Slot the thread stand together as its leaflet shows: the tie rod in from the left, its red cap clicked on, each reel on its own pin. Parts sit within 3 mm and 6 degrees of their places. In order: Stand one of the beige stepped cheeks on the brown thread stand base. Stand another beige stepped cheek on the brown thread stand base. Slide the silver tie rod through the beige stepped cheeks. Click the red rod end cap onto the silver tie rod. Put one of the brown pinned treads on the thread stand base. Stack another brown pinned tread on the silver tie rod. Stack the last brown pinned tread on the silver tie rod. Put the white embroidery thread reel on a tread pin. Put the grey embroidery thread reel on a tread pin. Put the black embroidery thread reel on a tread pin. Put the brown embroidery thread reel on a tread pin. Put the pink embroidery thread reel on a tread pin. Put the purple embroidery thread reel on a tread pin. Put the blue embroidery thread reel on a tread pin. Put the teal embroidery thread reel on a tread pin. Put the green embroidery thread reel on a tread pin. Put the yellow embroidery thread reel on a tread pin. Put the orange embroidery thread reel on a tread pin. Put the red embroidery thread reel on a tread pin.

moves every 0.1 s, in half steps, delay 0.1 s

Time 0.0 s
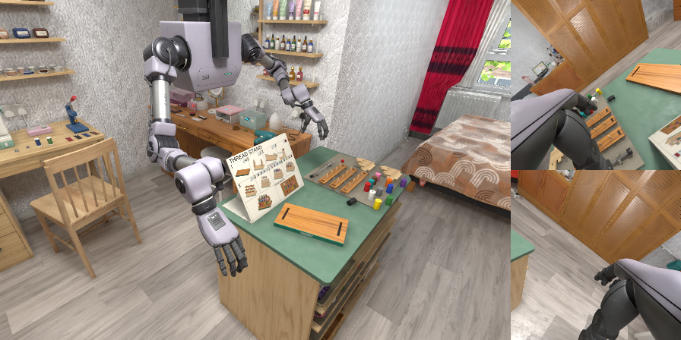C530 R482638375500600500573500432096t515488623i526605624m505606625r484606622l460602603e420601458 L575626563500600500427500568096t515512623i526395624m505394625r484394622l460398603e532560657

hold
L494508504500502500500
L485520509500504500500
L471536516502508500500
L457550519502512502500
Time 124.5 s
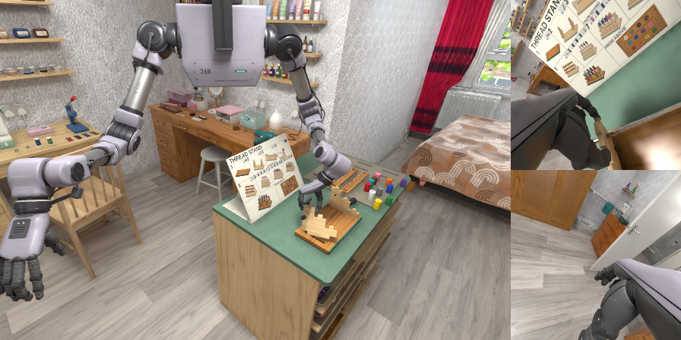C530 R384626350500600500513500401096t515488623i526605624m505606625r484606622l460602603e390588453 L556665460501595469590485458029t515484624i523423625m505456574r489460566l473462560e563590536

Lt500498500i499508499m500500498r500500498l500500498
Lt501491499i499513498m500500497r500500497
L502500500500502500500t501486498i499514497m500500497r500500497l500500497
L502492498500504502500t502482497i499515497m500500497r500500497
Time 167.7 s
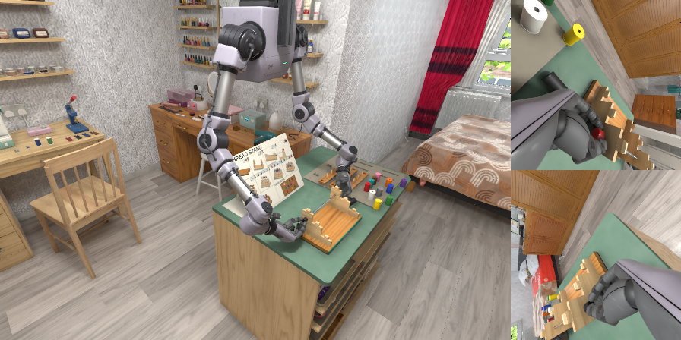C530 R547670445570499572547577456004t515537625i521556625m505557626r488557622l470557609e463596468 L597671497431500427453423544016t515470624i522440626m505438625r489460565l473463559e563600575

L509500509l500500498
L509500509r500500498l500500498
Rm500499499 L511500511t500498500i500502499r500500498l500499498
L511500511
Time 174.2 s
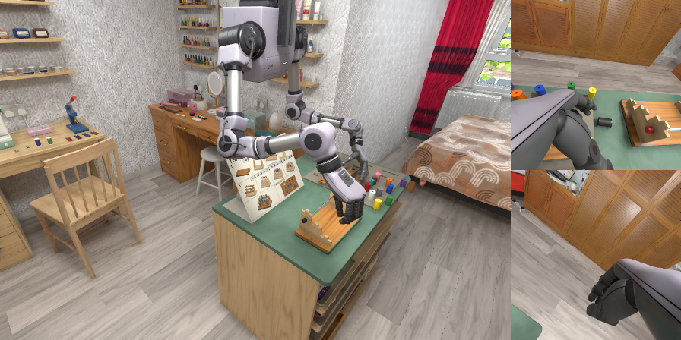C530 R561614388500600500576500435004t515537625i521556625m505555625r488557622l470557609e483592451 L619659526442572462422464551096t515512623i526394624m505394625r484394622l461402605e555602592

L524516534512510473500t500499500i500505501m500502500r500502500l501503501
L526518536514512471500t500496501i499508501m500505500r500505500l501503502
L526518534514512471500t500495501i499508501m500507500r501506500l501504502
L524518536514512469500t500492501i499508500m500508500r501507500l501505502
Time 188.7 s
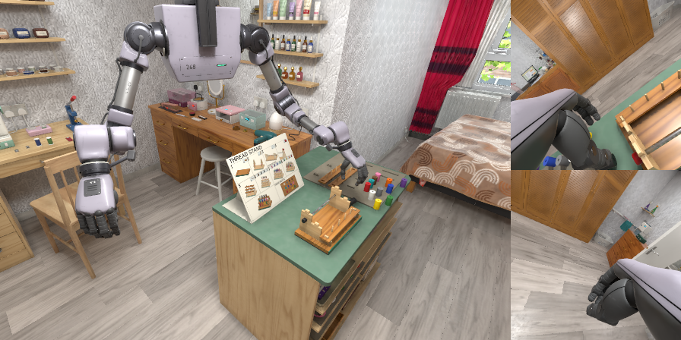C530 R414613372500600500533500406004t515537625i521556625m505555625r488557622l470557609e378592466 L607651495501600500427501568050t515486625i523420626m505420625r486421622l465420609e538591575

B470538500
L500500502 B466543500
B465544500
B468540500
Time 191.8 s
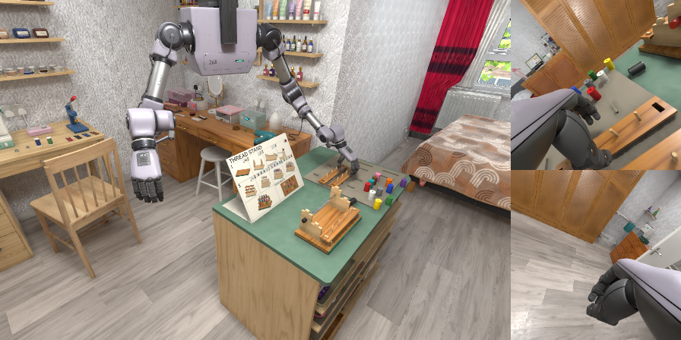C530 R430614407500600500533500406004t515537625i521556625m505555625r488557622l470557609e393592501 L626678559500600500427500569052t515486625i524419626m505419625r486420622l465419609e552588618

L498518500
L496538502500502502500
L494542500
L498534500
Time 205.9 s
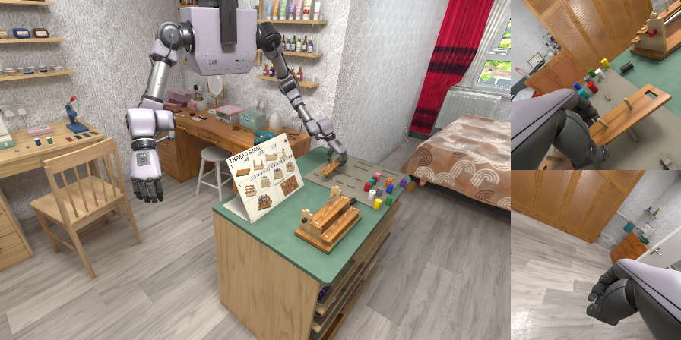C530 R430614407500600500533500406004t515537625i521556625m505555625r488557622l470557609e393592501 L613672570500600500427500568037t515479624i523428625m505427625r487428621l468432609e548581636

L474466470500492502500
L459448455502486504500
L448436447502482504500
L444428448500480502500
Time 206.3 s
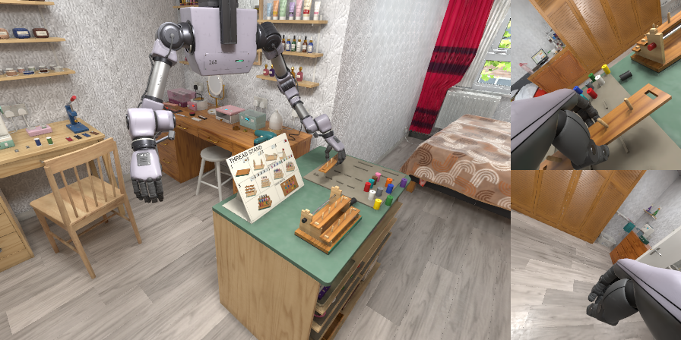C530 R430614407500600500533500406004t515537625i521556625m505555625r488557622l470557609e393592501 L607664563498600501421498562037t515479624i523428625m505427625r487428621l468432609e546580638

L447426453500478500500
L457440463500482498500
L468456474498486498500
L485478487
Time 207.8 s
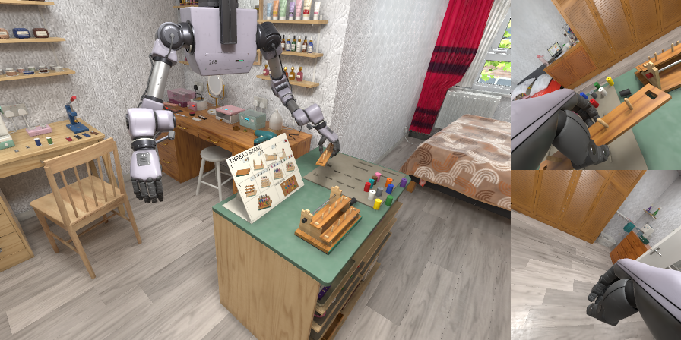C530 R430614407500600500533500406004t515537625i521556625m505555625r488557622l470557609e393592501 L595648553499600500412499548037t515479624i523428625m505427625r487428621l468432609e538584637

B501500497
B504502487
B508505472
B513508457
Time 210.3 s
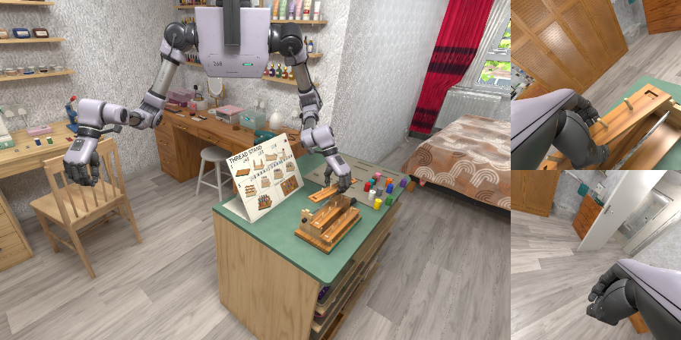C530 R371614426500600500482500402004t515537625i521556625m505555625r488557622l470557609e386592526 L580648472499600499439500579037t515479624i523428625m505427625r487428621l468432609e566591574

L470516498500482498500
L488526499
L494534498
L500522500
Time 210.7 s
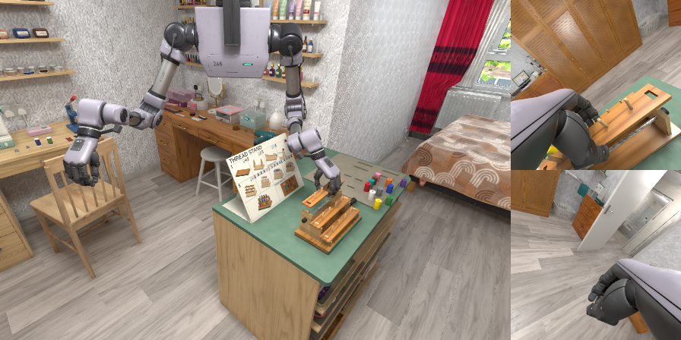C530 R371614426500600500482500402004t515537625i521556625m505555625r488557622l470557609e386592526 L572652471500600499429500570037t515479624i523428625m505427625r487428621l468432609e550597571

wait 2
L500500500
hold
L502500502
hold
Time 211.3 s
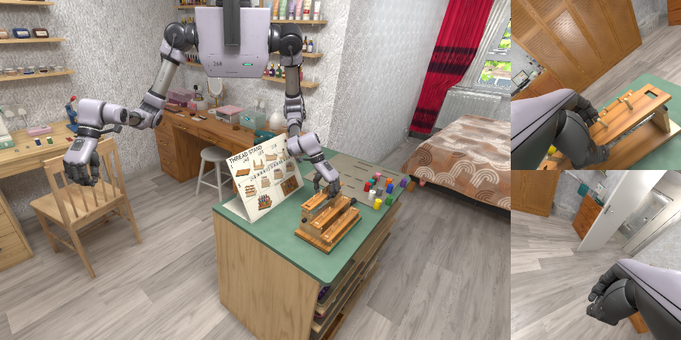C530 R371614426500600500482500402004t515537625i521556625m505555625r488557622l470557609e386592526 L572655471500600499429500571037t515479624i523428625m505427625r487428621l468432609e549597570

hold
hold
L500508498502500500500
L500518498
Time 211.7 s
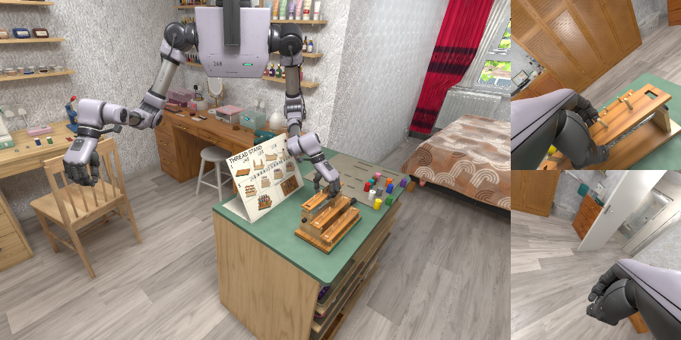C530 R371614426500600500482500402004t515537625i521556625m505555625r488557622l470557609e386592526 L572655472500600499429500571037t515479624i523428625m505427625r487428621l468432609e549597571

L500520498
L500516500
L500510500
hold
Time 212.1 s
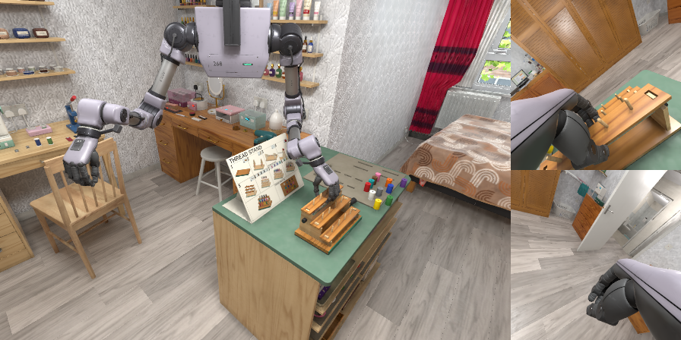C530 R371614426500600500482500402004t515537625i521556625m505555625r488557622l470557609e386592526 L572659471500600500429500571037t515479624i523428625m505427625r487428621l468432609e549597569

hold
hold
L500508500
L500514500
L500510500
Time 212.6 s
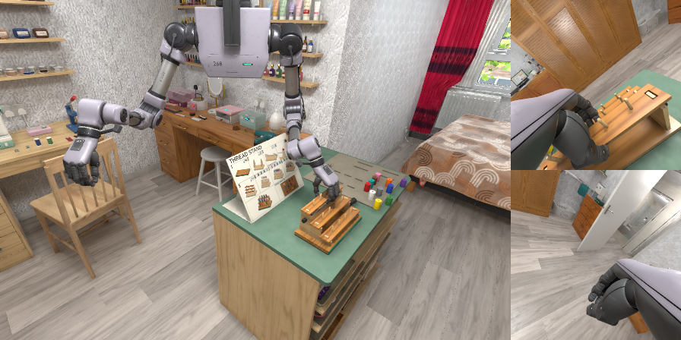C530 R371614426500600500482500402004t515537625i521556625m505555625r488557622l470557609e386592526 L572660471500600500429500571037t515479624i523428625m505427625r487428621l468432609e548597569

Lt502484497i500509498m500504499r500502500
L500502500t501494499i500503499m500501499r500501500
Lt500501500i500499500m500499500r500499500
Ll500499500
Li500499500m500499500r500499500l500498500
Lt500501500i500499500m500499500r500499500
Lt500502500i500497500m500497500r500497500l499496500
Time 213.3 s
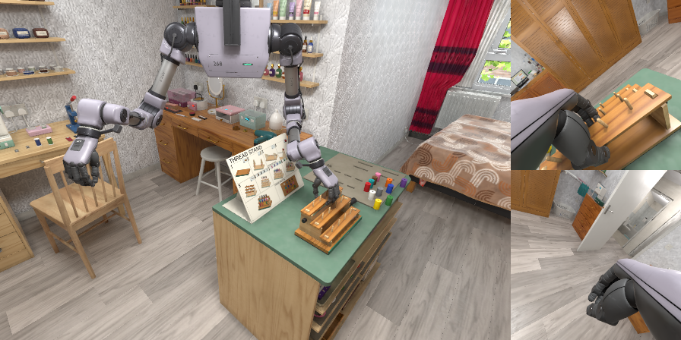C530 R371614426500600500482500402004t515537625i521556625m505555625r488557622l470557609e386592526 L572661471500600500429500571041t515482624i523426625m505426625r487426622l467431609e548598569

Lt500506500i501494500m500494500r499494500l498492500
Lt500504500i500495500m500495500l498490500
hold
hold
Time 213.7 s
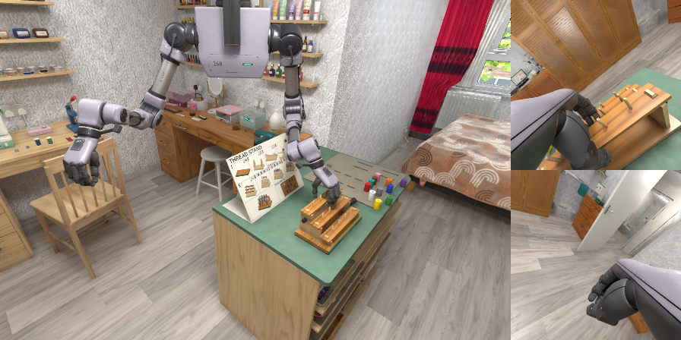C530 R371614426500600500482500402004t515537625i521556625m505555625r488557622l470557609e386592526 L572661471500600500429500571051t515486624i523420625m505420625r486421622l465422609e548598569

hold
L500474500
L502448500500498500500
L510442503502490502500
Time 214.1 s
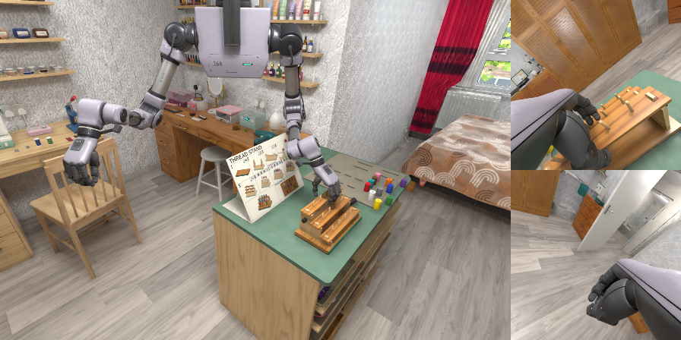C530 R371614426500600500482500402004t515537625i521556625m505555625r488557622l470557609e386592526 L572657471500600500429500570051t515486624i523420625m505420625r486420622l465420609e549597569

L519448509502480504500
L529464514502472504500
L539480519502466504500
L550486523504464502500
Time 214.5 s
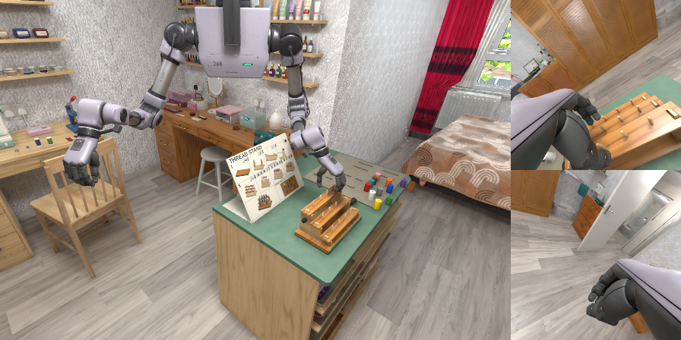C530 R371614426500600500482500402004t515537625i521556625m505555625r488557622l470557609e386592526 L577648474497600501418497558051t515486624i523420625m505420625r486420622l465420609e554596570

L558490526504462502500
L562494528504462500500
L562496530504464500500
L564498530506462500500
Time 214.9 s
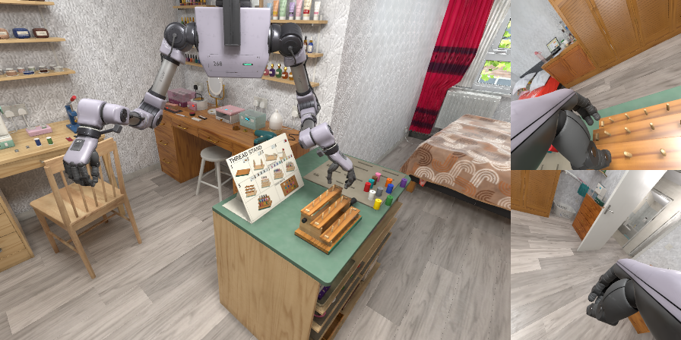C530 R371614426500600500482500402004t515537625i521556625m505555625r488557622l470557609e386592526 L590646480495600502405495532051t515486624i523420625m505420625r486420622l465420609e566592569

L566500532506462498500
L562502530504464498500
L560502530504466498500
L550502523504472498500
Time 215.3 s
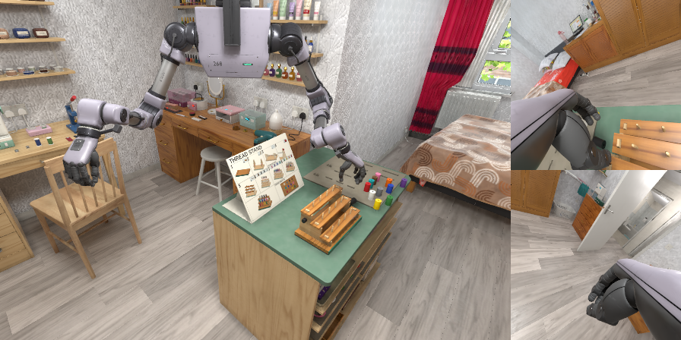C530 R371614426500600500482500402004t515537625i521556625m505555625r488557622l470557609e386592526 L604646486495600503400495504051t515486624i523420625m505420625r486420622l465420609e580585568

L535502518504478498500
L517500509
hold
L500500500500500500500
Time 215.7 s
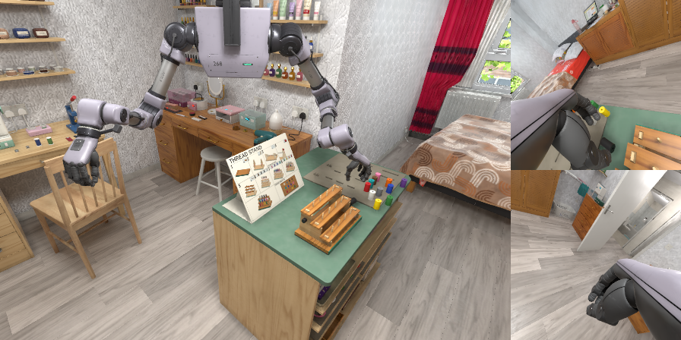C530 R371614426500600500482500402004t515537625i521556625m505555625r488557622l470557609e386592526 L610646489496600505400496491051t515486624i523420625m505420625r486420622l465420609e587581566

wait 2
Lt500503501i500496501m500499500r500501500
Lt500510501i501489501m500492501r501513496l501506500
Lt500519500i502480500m500483501r502531479l505526493
Lt500521498i502481498m500478500r502537456l508541472
Lt500516498m500482499r501523453l506533457
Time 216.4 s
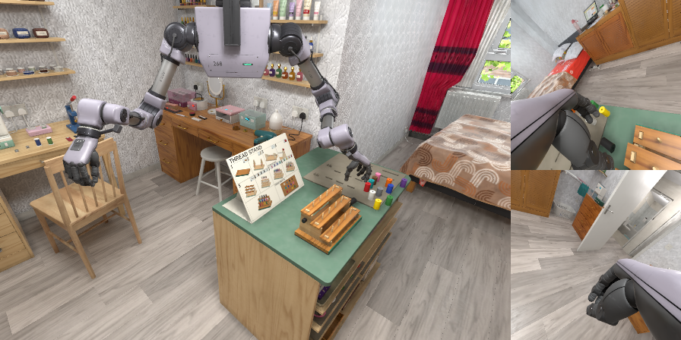C530 R371614426500600500482500402004t515537625i521556625m505555625r488557622l470557609e386592526 L610646489496600505400496491072t515497625i525408627m505411626r488437614l467431608e587581566

Li501494499r500508473l502513462
Lr500501491l500500480
Lr500499495l500499493
L502502502r500499496l500500497
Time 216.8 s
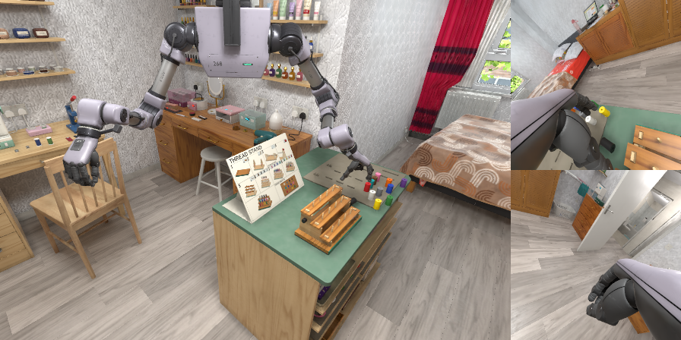C530 R371614426500600500482500402004t515537625i521556625m505555625r488557622l470557609e386592526 L610646489496600505400496491096t515513623i526395624m505394626r489461570l473463562e587581566

L513506507500492500500
L525514514500484498500
L540522521500476498500
L548528529502468498500t500495502i500504502m500502500
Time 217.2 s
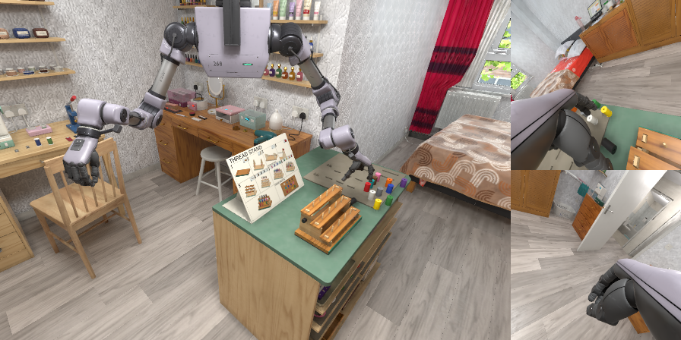C530 R371614426500600500482500402004t515537625i521556625m505555625r488557622l470557609e386592526 L613648491496600504401497485096t515513623i526394624m505393625r489460566l473463560e588580566

L552528533502466498500t500496502m500501500
L552530535502466498500t500491503i499507502m500503501r500500499l500500499
L553530537500464496500t500499500i500499500m500501500r500500499l500499500
L552528535500464496500t500497500i500500499m500504500r500500501l500500501
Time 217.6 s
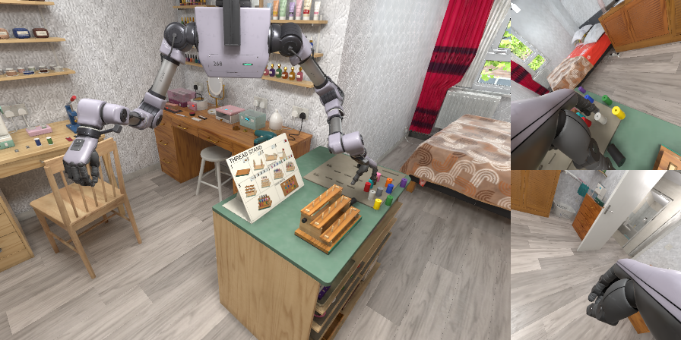C530 R371614426500600500482500402004t515537625i521556625m505555625r488557622l470557609e386592526 L624654498496600504408498461094t515507625i525401626m505395626r489460566l473463559e592578563

L552528535500464496500t500495499i500502498m500507499r500500501l500500501
L550528535500466496500t500491500i499506499m500509500
L546528535500466498500t500490500i500505499m500510500
L544526531500466498500t500490500i499506499m500510500
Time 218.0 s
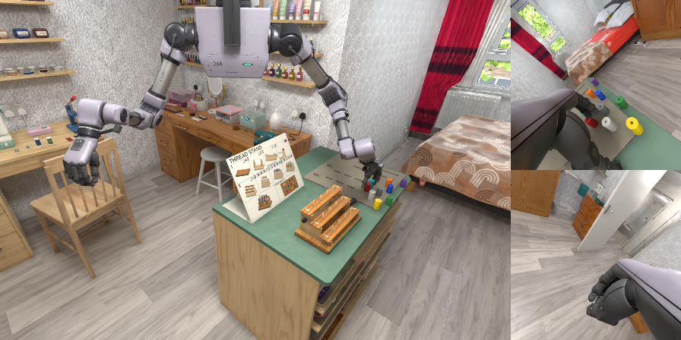C530 R371614426500600500482500402004t515537625i521556625m505555625r488557622l470557609e386592526 L635661505498600503422500438080t515500624i525406626m505403625r489460566l473462560e594577559

L540524529498464496500t500489500i499508500m500511500
L534524528498464496500t500489500i499510500m500511500
L528526522498468496500t500490500i499510500m500511500
L521528517498472498500t500498500i499511500m500507500
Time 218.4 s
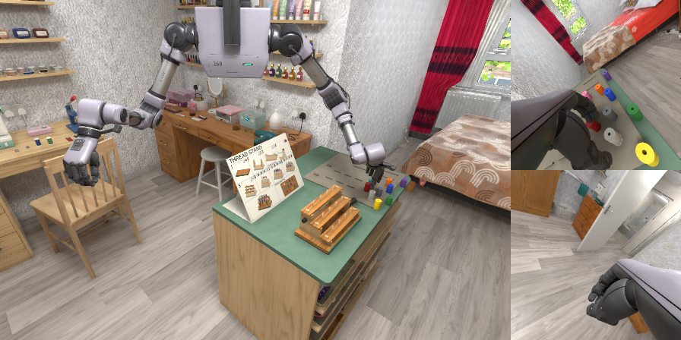C530 R371614426500600500482500402004t515537625i521556625m505555625r488557622l470557609e386592526 L644666512499600501441500419056t515487625i524415626m505416626r489460566l473462560e594578554

L513534511500482498500t500498500i500505500m500505500
L504536504500492498500t500498500i500504500m500504500
L498526500t500499500m500502500
Lt501491499i499507499m500505499r500500498l500500498
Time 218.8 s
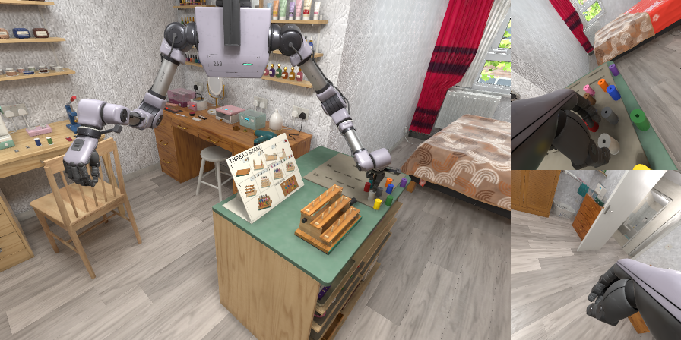C530 R371614426500600500482500402004t515537625i521556625m505555625r488557622l470557609e386592526 L647674514500600500454500411042t515482625i523424626m505425625r489460566l473462560e590583546

Lt500499500i500501500m500501500r500500499l500500499
hold
L498502500r500500501l500500501
L496514500t500501500m500499500
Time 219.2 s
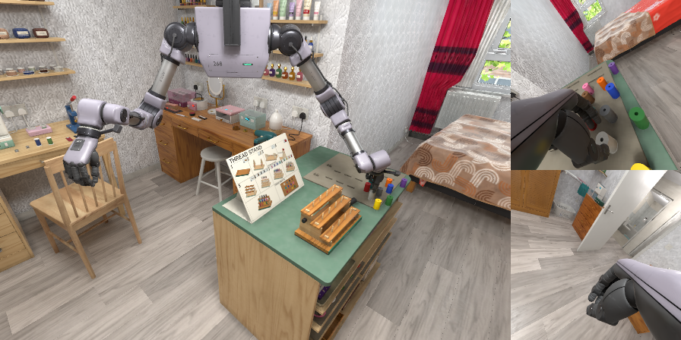C530 R371614426500600500482500402004t515537625i521556625m505555625r488557622l470557609e386592526 L648675514500600500454500411037t515479624i523427625m505427625r489460565l473462559e589584545

L492524501
L494528498
L498524500
L500514500500502500500
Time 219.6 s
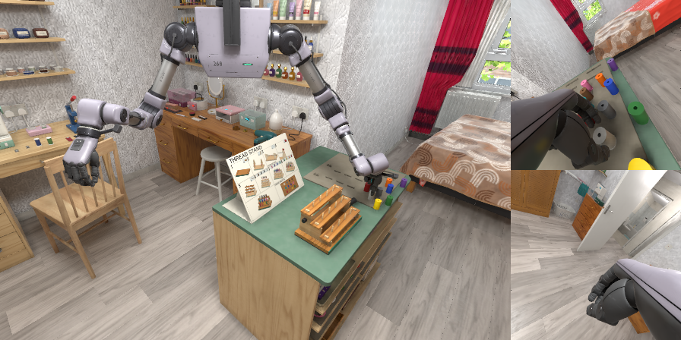C530 R371614426500600500482500402004t515537625i521556625m505555625r488557622l470557609e386592526 L646679514500600500454500411038t515480625i523427626m505426625r489460566l473462560e586586541

hold
hold
Lt500498500i500503500m500502500
Lt500494500i499506500m500505500
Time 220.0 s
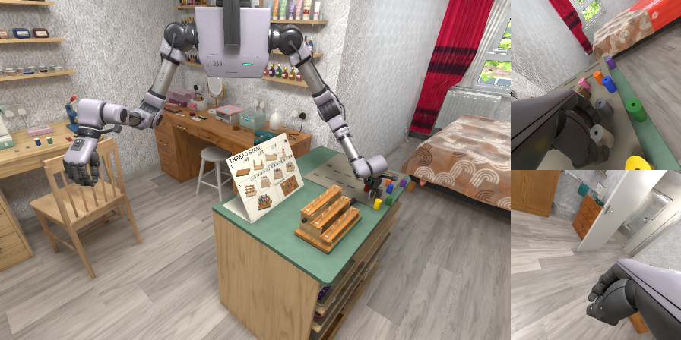C530 R371614426500600500482500402004t515537625i521556625m505555625r488557622l470557609e386592526 L646681514500600500453500412038t515480625i523427626m505426625r489460566l473462560e585587540

Lm500505500
Lt500495500i499505500m500505500
Lt500499500i500502500m500501500
Lt500495499i500504499m500503499r500500499l500500499
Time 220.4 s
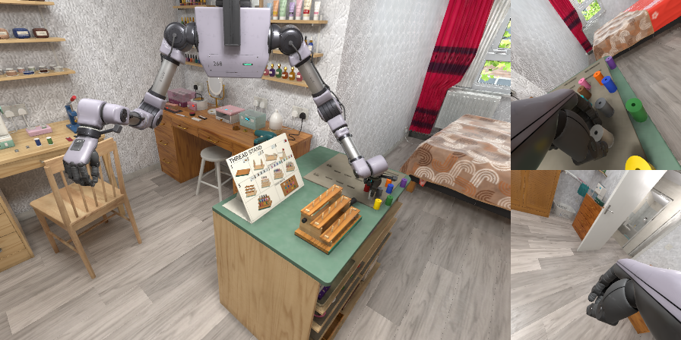C530 R371614426500600500482500402004t515537625i521556625m505555625r488557622l470557609e386592526 L646681514500600500453500412026t515474625i522433626m505432625r489460566l473462560e585587540

Lt501490497i500506498m500505498r500500497l500500497
Lt501488497i499507498m500506498
L500498500t501492498i500505499m500503499r500500497l500500497
L500490500i500506499r500500497l500500498
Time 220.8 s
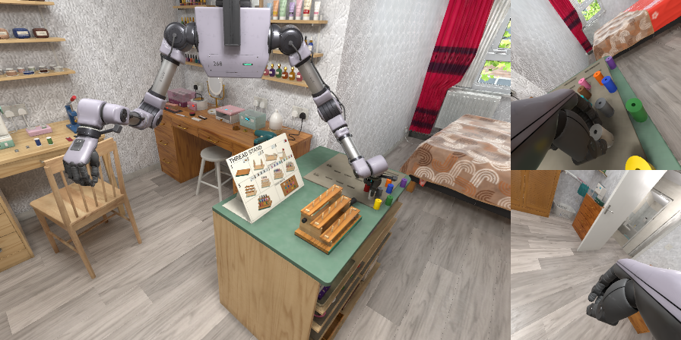C530 R371614426500600500482500402004t515537625i521556625m505555625r488557622l470557609e386592526 L646681514500600500453500412021t515471624i522435625m505435624r489460563l473462557e585587540

L500476500t500495499i500505499m500501500r500500497l500500498
L502460500r500500497l500500498
L502448500t501494499r500499497l500499498
L500450500t501493498m500502499r500499497l500499498
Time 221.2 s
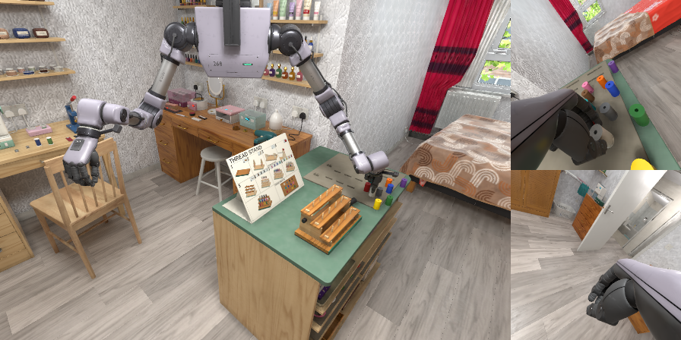C530 R371614426500600500482500402004t515537625i521556625m505555625r488557622l470557609e386592526 L646674514500600500453500412021t515472624i522435625m505435624r489460559l473462554e588584545

L500460500t501492498i499506498m500503499l500499498
L500478500r500499498l500499498
Lt501494499i500506499m500502500
L500500500i500505499r500499500
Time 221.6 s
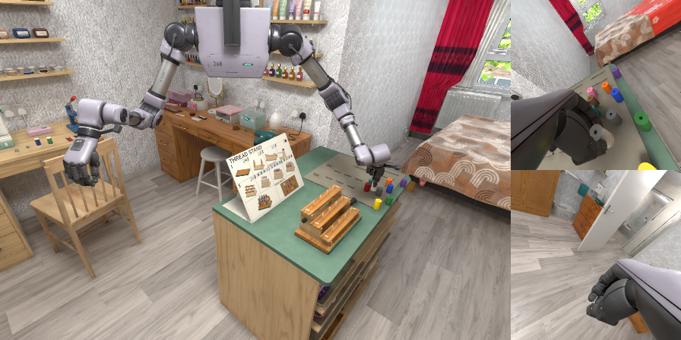C530 R371614426500600500482500402004t515537625i521556625m505555625r488557622l470557609e386592526 L646667514500600500453500412021t515471624i522435625m505436624r488458556l472461552e594578551

hold
L500500498t501495499i500504499m500501500l500500501
L496498494500506502500t501496499i500503499r500500501
L491496487500516506500t500497499r500501502l500500502
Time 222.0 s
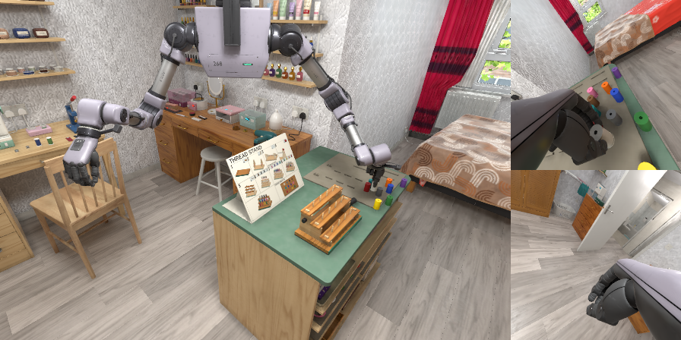C530 R371614426500600500482500402004t515537625i521556625m505555625r488557622l470557609e386592526 L646667514500600500452500412021t515472624i522435625m505436625r488458557l472461552e594578551

L489492481501526510500m500500499r500501503
L486492475501532512500l500501502
L484492473503534512500t501495499
L480490473501534512500t501493499i500504499m500502500
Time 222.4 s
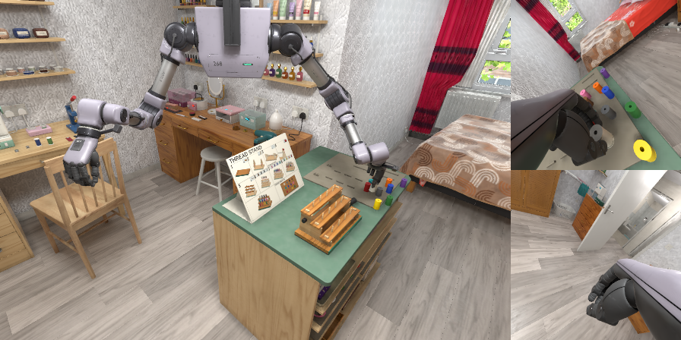C530 R371614426500600500482500402004t515537625i521556625m505555625r488557622l470557609e386592526 L643666509492600502436496424022t515472624i522435625m505435624r488459560l473461554e595578553

L480490473501536512500t501492499i500505499r500499498l500499499
L482490473501536512500l500499498
L480492471501536514500t501494499m500502499r500499498
L480490473501534512500t501496499i500504499
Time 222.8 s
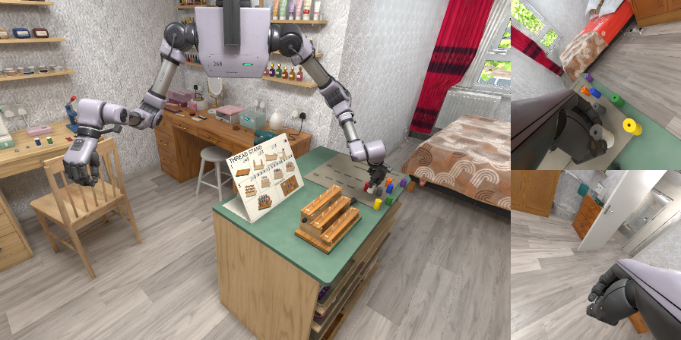C530 R371614426500600500482500402004t515537625i521556625m505555625r488557622l470557609e386592526 L638664504484599506418490444021t515471624i522435625m505435625r488458558l472461553e595577555

L480490473501534512500t501497499i500503499m500501499r500500501
L478490471501536512500r500501502l500500501
L478490471501536512500
L478490473501534512500t500496499l500501502
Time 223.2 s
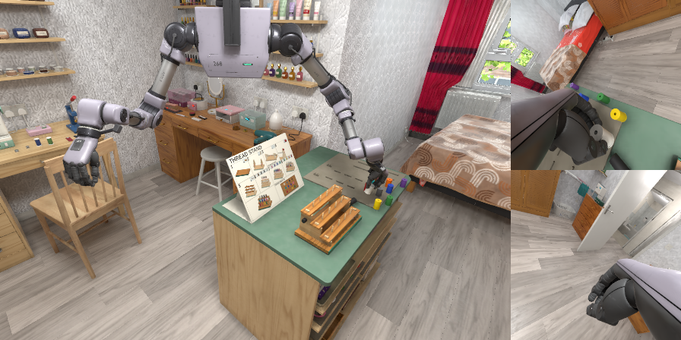C530 R371614426500600500482500402004t515537625i521556625m505555625r488557622l470557609e386592526 L634661498478597512407483467022t515472624i522435625m505436624r488458559l472461553e596576555

L476490474501534512500t500494499i500504499m500501500
L476490472499536512500l500500499
L476490474499536512500r500500499
L476488474501536510500
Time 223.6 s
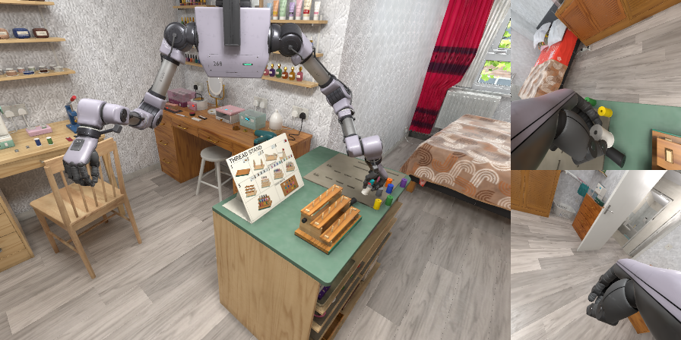C530 R371614426500600500482500402004t515537625i521556625m505555625r488557622l470557609e386592526 L628659492474595519404474493022t515472624i522435625m505435624r488459559l473461554e597575556

L472488474501536510500t501495499
L472490474499536512500
L474490474499534512500t501496499l500500501
L474488474501534510500r500500501
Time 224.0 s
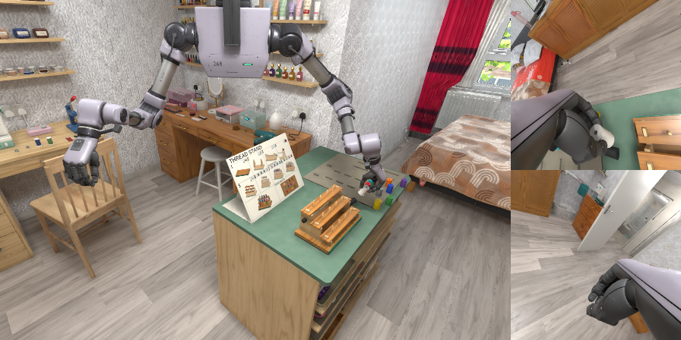C530 R371614426500600500482500402004t515537625i521556625m505555625r488557622l470557609e386592526 L622657487472592527408467519022t515472624i522435625m505435624r488459559l473461553e598574555

L470488474501536510500
L470490478499536510500i500503500
L472490476499536510500
L472490478499536510500
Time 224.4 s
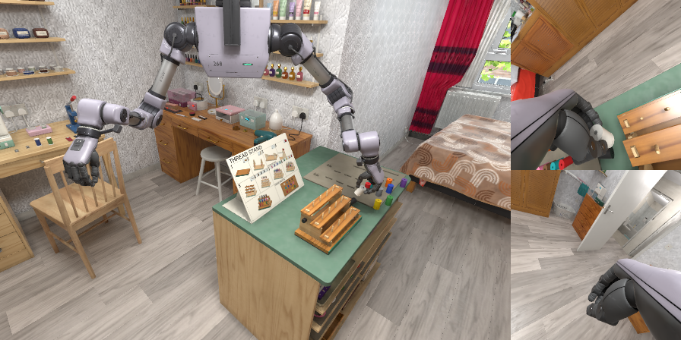C530 R371614426500600500482500402004t515537625i521556625m505555625r488557622l470557609e386592526 L616654482474590534419460543022t515472624i522435626m505435624r488459559l473461554e598574554

L470490476499536510500
L470488478499536508500t500497499l500500501
L468488478497536510500r500500501
L469490480497536510500
